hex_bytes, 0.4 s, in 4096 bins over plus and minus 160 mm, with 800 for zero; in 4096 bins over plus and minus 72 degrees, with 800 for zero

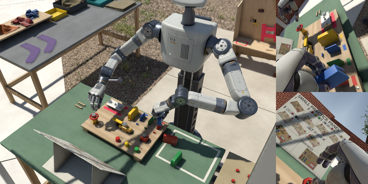R -265 1008 1041, -18 87 -46, -31 -50 -81, 30, tips 15 25 125, 24 69 125, 6 69 125, -10 40 66, -22 39 60. L 99 1034 983, 0 100 0, 95 0 -30, 16, tips 15 -31 124, 23 -62 125, 6 -62 125, -10 -42 56, -22 -42 51. Base. Camera 2013, -2 65 76, 100 3 0

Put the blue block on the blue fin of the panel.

800800800800800800B048008008008008008008008008008008008008008008008AD3A68048067FC963FD7800800800800800800800800800800800800800800800800800800
